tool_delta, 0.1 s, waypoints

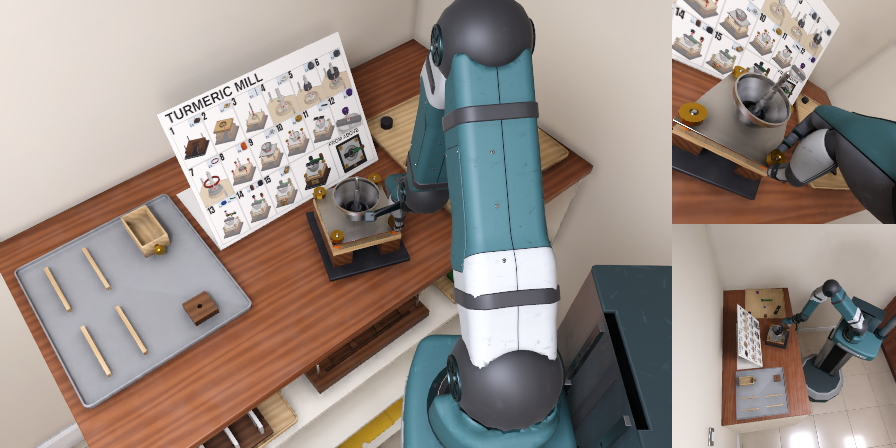R 104 924 743, 0 100 0, -11 0 99, 9, tips 13 29 125, 16 62 126, 7 44 73. Base. Camera 1029, -1 78 62, 100 1 0

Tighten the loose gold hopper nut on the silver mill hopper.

R501499499500499502507t503495499i499505500m500500499 B500500500
